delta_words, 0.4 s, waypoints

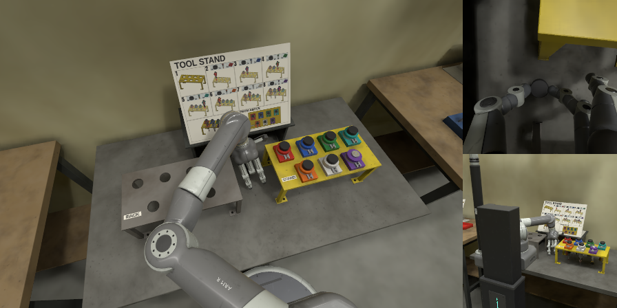R 72 804 467, 23 97 5, 29 -2 -96, 32, tips 0 -30 175, 30 95 176, 0 26 177, -30 96 176. Base. Camera 839, 0 84 54, 100 0 0

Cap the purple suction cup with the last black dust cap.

R right 10 up 152 near 27 tipaway 0 close 15t500507498i500500500m500490497r500500500 B500500500
